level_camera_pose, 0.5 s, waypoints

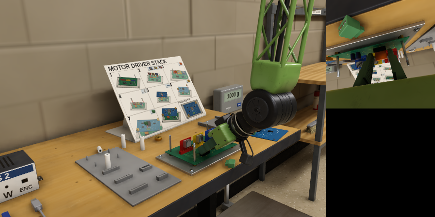R 107 318 716, -50 64 58, -76 0 -65, 36. Base. Camera 1157, -1 26 97, 100 5 0
R527579429450564558424500435036 B500500500

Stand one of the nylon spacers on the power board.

R524568427453568556418490444036
